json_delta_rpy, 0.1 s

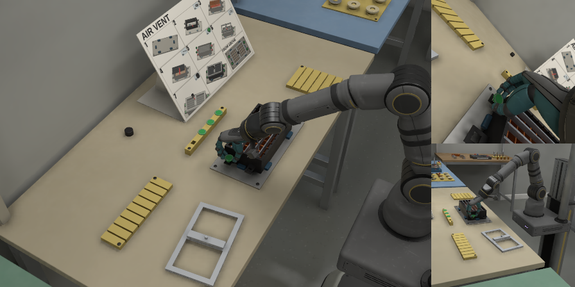R 536 97 908, 4 0 -100, 100 -1 4, 19, tips 13 23 104, 20 55 105, 6 54 105. Base. Camera 76 924 1922, 36 -60 -71, -86 -50 -2

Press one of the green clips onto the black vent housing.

{"arm": {"position": {"x": 0.1, "y": 0.2, "z": -0.4}, "grip": 0.06, "thumb": {"thumb_x": -0.7, "thumb_y": -1.2, "thumb_z": 0.2}}}
